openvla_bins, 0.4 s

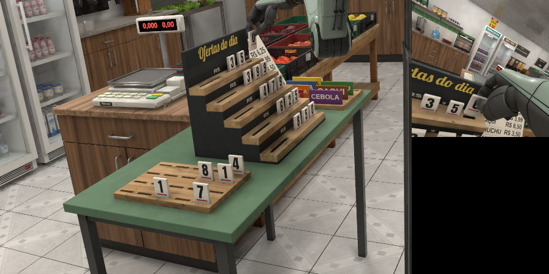R 182 -359 1863, -28 86 42, -64 -50 59, 0, tips 24 67 141, 28 88 151, 7 42 110, -13 46 71. Base. Camera 1391, -13 -94 -32

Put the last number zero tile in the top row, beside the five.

124 144 152 126 109 122 0 128 128 128 128 128 128 128 128 128 128 128 128 128 128 128
